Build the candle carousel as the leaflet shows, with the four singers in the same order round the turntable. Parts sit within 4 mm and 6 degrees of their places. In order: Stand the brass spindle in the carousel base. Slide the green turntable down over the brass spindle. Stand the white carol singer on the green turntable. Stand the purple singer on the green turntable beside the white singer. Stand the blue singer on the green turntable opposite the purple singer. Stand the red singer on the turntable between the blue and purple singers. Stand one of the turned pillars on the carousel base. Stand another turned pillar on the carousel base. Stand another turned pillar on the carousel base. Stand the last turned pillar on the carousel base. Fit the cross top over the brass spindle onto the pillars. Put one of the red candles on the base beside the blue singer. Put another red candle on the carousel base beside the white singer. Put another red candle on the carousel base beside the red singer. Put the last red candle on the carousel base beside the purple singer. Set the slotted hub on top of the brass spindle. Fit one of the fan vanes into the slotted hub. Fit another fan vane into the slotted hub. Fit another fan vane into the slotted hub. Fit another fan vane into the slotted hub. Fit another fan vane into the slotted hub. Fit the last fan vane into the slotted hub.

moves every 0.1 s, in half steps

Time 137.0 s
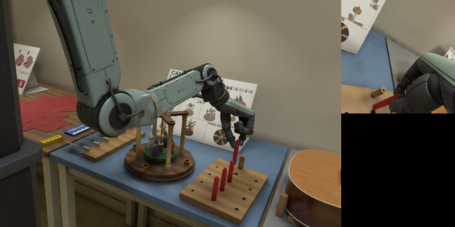C519 R564597468516597484591491541000t519544649i521572650m508552580r487550571e472551395

R449466566498526501500
R438466578497532499500
R431470582497534499500m500501498r500501498
R429474581498536501500
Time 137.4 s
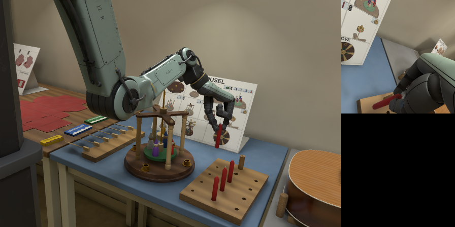C519 R552591482513597480597491522000t519544649i521572650m508553577r487550569e473548408

R423480576498536501500
R415484571498534501500
R408492561498532501500
R406500550501530502500
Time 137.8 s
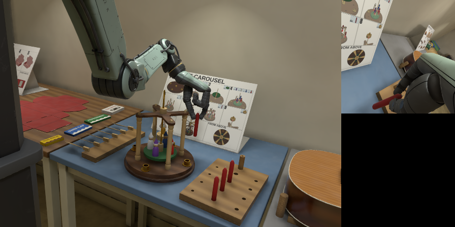C519 R530588499507597477599491493000t519544649i521572650m508554576r487551567e471540426

R412510537501524502500
R424518525501520502500
R441526512501516502500
R458530505501512502500
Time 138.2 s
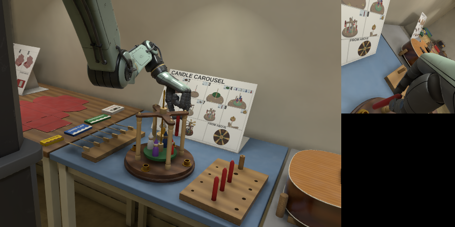C519 R516591504505597477597491479000t519544649i521572650m508554576r487551567e467536434

R478532502
R494528502
R500516500
hold
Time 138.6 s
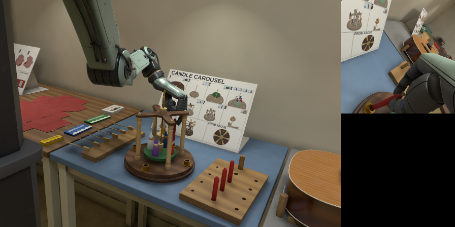C519 R513597504503597477597491477000t519544649i521572650m508554576r487551567e466536435

hold
R500500500
R498504501
R499506503
R501508502
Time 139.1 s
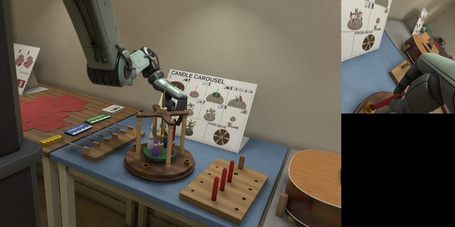C519 R513598504503597477597492477000t519544649i521572650m508554576r487551567e466536435

R500508500
R500508500
R500510500
R500510500
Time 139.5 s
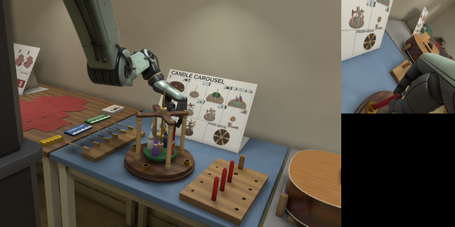C519 R513600504503597477597492477000t519544649i521572650m508554576r487551567e466535435

R500510500502500499500
R500510500
R502510499
hold
